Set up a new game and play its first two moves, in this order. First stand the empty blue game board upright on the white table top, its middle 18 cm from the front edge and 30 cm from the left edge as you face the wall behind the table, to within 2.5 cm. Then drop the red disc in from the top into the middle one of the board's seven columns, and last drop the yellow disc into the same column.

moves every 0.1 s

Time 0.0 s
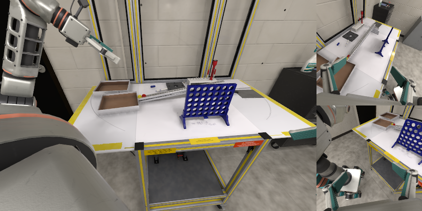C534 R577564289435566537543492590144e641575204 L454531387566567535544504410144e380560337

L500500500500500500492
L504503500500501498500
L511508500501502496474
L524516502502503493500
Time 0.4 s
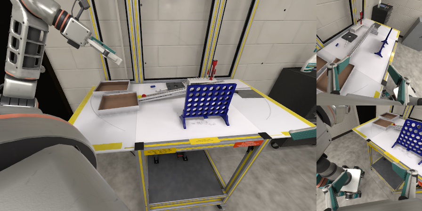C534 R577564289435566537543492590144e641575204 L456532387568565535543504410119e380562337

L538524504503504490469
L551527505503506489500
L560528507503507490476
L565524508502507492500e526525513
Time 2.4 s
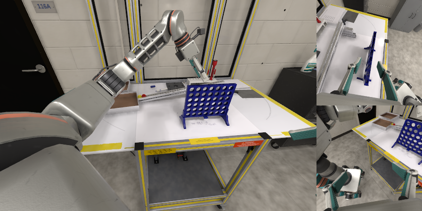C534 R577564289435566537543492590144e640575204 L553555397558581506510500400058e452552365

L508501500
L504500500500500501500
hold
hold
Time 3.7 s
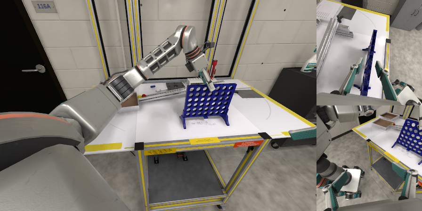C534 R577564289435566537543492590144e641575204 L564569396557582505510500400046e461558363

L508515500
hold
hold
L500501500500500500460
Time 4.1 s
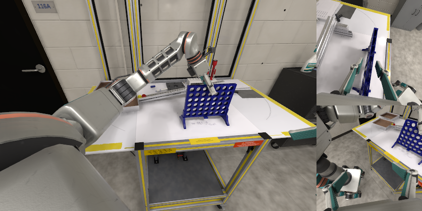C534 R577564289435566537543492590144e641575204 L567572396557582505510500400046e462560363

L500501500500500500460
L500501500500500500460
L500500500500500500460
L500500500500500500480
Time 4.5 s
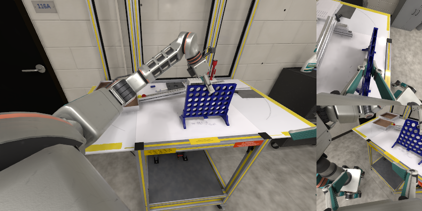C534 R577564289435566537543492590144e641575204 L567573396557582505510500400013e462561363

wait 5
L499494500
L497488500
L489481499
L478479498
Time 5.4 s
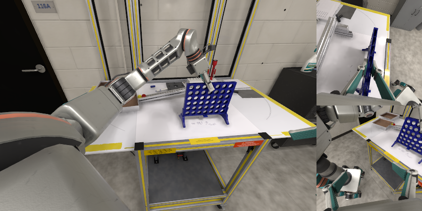C534 R577564289435566537543492590144e640575204 L565569396557582505510500400013e462559363

L462483497
L448490496
L437496496500500500500
L431499495e439512499
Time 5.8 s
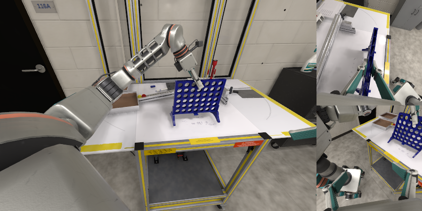C534 R577564289435566537543492590144e641575204 L548566395557582506510500401013e448559364

L428499494e438510496
L428500494e436507492
L427500494e435502489
L427499494e435500485
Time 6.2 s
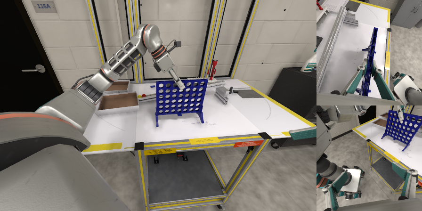C534 R577564289435566537543492590144e641575204 L524566393557582506510500401013e427562362

L426499494
L427499494
L426500494
L426500494
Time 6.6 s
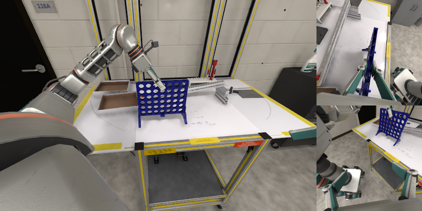C534 R577564289435566537543492590144e641575204 L500566392558582506510500401013e405561355

L426500494
L427499494
L432498494
L437498494e445427441
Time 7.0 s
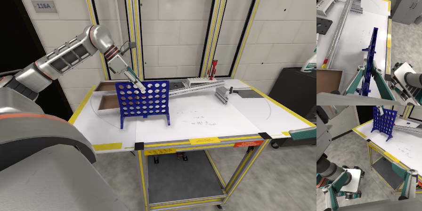C534 R577564289435566537543492590144e641575204 L477566390557582506510500400013e382549340

L439497494e458429441
L435498495
L431498495
L430499495
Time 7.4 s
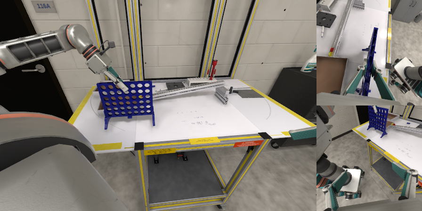C534 R577563289435566537543492590144e641575204 L456566389558581506510500400013e369528321

L437499495
L447499496
L459500496
L472503497
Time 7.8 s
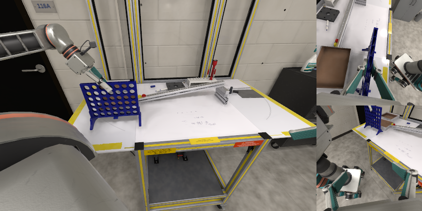C534 R577563289435566537543492590144e641575204 L439566387557582506510500400013e364523309

L483504498
L492503499
hold
L499500500
hold
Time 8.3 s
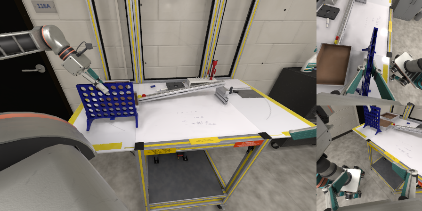C534 R577563289435566537543492590144e641575204 L436567387557582506510500400013e364522307

hold
L502503500
L504507500
L506511500
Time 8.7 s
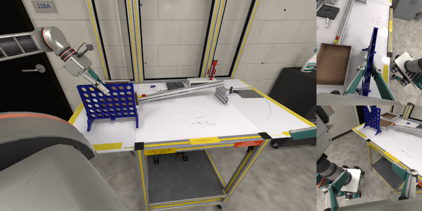C534 R577563289435566537543492590144e641575204 L436568387557582506510500400013e364522307

L506512500
L505511501
L503509500500500500524
hold
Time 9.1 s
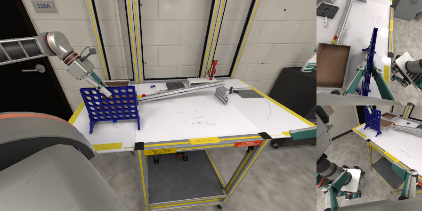C534 R577563289435566537543492590144e641575204 L438572387557582506510500400023e364523308

L500503500
hold
hold
hold
hold
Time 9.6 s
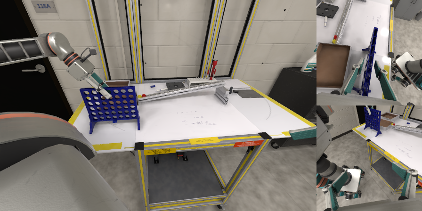C534 R577563289435566537543492590144e641575204 L438573387557582506510500400038e364523308

L497492499
L495482500
L491466502
L489456506500499500500
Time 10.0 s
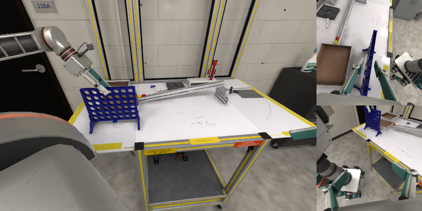C534 R577563289435566537543492590144e641575204 L436566388557582506510500401038e364522307

L493462513500492501500
L499476519500485502503e503496505
L504490526500479503503e504498507
L507496531501477503503
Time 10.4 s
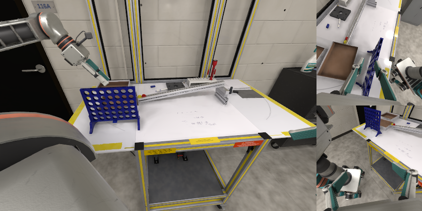C534 R577564289435566537543492590144e641575204 L435558394553583515526501404040e365520309

L509500535501476503503
L511501536502476503494
L513505537502476503500
L516508538502476503500
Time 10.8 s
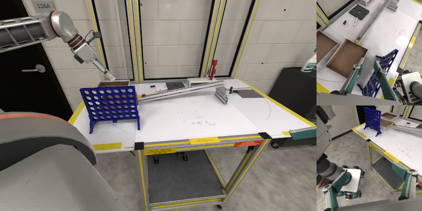C534 R577563289435567537543492590144e641575204 L439558406544585529551503414035e368519314

L518511536501476503500
L520514533501476503500
L523519531502476503500
L526523530502476503500e520507532
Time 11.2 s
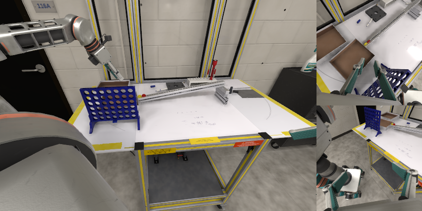C534 R577563289435567537543492590144e641575204 L446563417531587540572506431035e374518323

L527525529502478503500e523508534
L526525527502479502500e525504532
L525524526502480502500e530493529
L526524526502480502500
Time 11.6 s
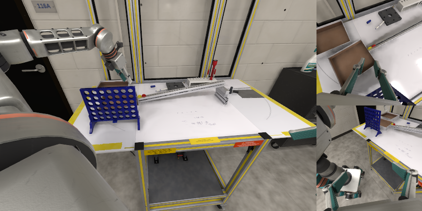C534 R577564289435567537543492590144e641575204 L454572426517587546587509451035e383518334

L528525527502480502500
L530528529502479503500
L532529530501478503500
L533530531501477503500
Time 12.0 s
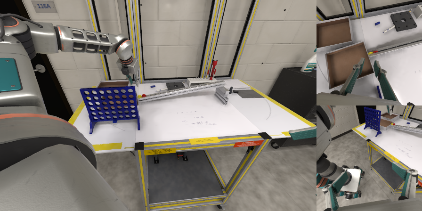C534 R577564289435567537543492590144e641575204 L463580436502587550596513474035e400510344

L534530531501477503500
L532530530502477503500
L530530528502478503500
L524532526502481502500
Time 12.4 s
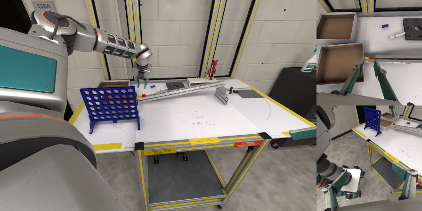C534 R577564289435567537543492590144e641575204 L473590445485586549599517500035e425508353

L517534524502486502500
L509531520501492501500
L502525514501496500500
L499516509
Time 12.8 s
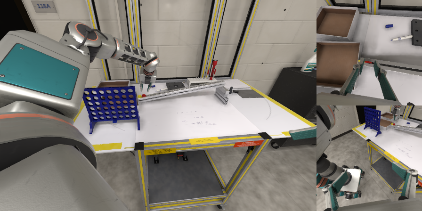C534 R577564289435567537543492590144e641575204 L476600451479585548598518510035e439515358

L499509504
hold
hold
hold
hold
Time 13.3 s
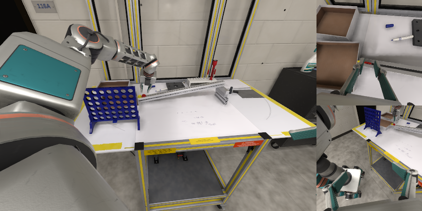C534 R577564289435566537543492590144e641575204 L476602452480585548598518510035e440516359

L498506503
L496513505500501501500
L495518507
L496519507
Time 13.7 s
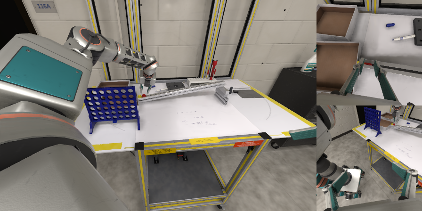C534 R577564289435566537543492590144e641575204 L475605453479585548598519509035e440518360

L498513505500500498500e497512504
L501508503500500497500
L502503502501500496500
L503501501501500495500
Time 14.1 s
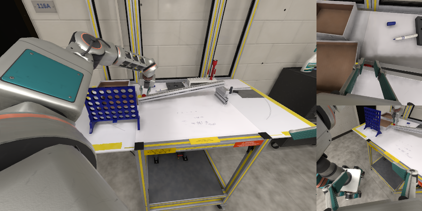C534 R577563289435566537543492590144e641575204 L475608455481586548598516509035e440521361

L503500500501500495500
L503500500500500495500
L504500500500500495500
L504500500500500495500
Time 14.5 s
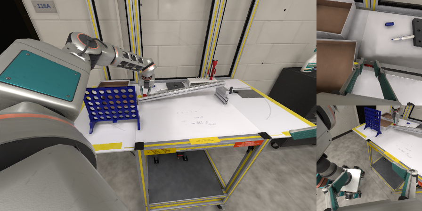C534 R577563289435566537543492590144e641575204 L476608455486586549599511509035e437521361

L503501500501500495500
L503501501501500495500
L502501501501500495500
L503501501500500496500
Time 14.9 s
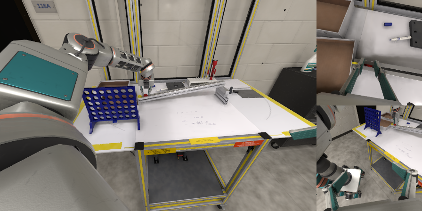C534 R577563289435566537543492590144e641575204 L477608455491586549599505510035e434522361

L502501500500500496500
L502501500500500497500
L501501500500500497500
hold
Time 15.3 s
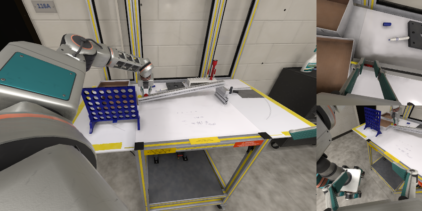C534 R577563289435566537543492590144e641575204 L478608455494587549600501510034e432522361

hold
hold
L501501500500500500490
hold
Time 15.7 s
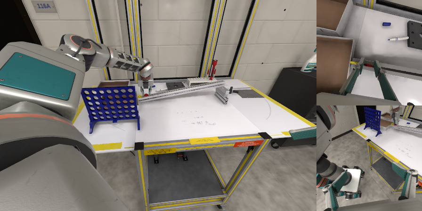C534 R577563289435566537543492590144e641575204 L478609455495587549600500510034e432523361

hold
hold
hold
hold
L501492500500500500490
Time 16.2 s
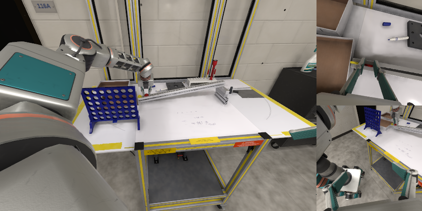C534 R577563289435566537543492590144e641575204 L478609455495587549600500510030e432523361

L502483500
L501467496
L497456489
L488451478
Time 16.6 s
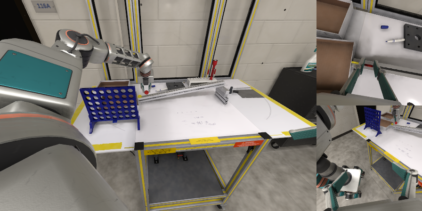C534 R577563289435566537543492590144e640575204 L478600454495587550600500509031e430518359

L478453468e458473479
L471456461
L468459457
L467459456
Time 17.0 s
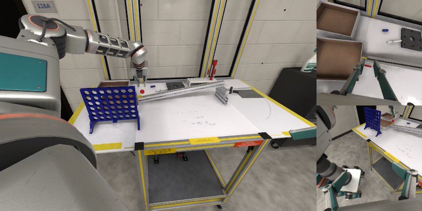C534 R577563289435566537543492590144e641575204 L471585443496586550600499509031e415510351

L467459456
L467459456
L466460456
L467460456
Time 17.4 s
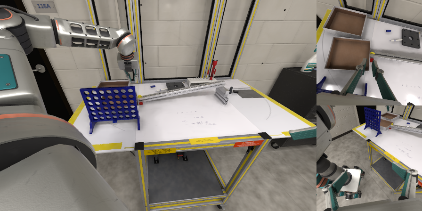C534 R577563289435566537543492590144e641575204 L460571428496586550600499509020e399506340

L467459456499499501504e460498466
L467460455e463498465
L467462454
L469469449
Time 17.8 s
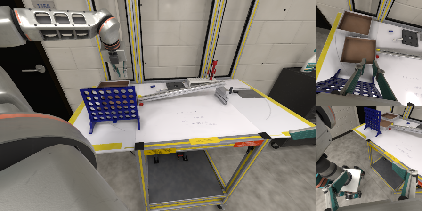C534 R577564289435566537543492590144e641575204 L449558414496586551600499509024e385506329

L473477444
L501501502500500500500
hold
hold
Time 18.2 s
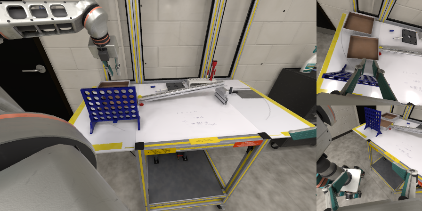C534 R577564289435566537543492590144e641575205 L446554407496586551600499509024e381506324

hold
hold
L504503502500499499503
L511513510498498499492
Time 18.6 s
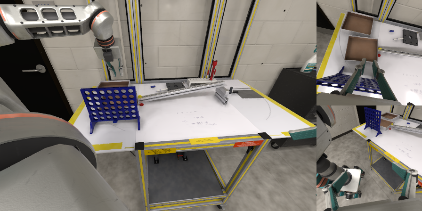C534 R577563289435566537543492590144e641575205 L447555411496586551600499509024e383506327

L520526519496496499500
L526535524494494499484
L531541528493492499500
L535546532492491498496
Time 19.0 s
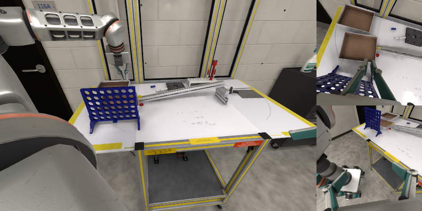C534 R577564289435567537543492590144e641575204 L454565417494589545599499516011e393504335

L536550534492491498500
L535553532492491497500
L532556529493492497500
L528559526495494498500
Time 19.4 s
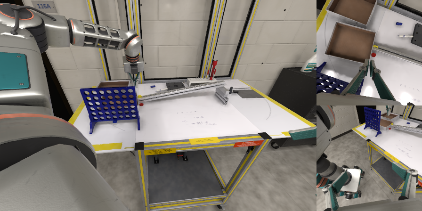C534 R577564289435567537543492590144e641575204 L466582428491593535596500526005e411506348

L522561521496495498500
L516560517498497498504
L511549511499498498504
L507535507499499499504
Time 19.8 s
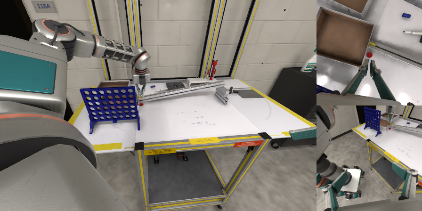C534 R577564289435567537543492590144e641575204 L472601434490595530595500531008e423514355

L504521504
L502511502
hold
hold
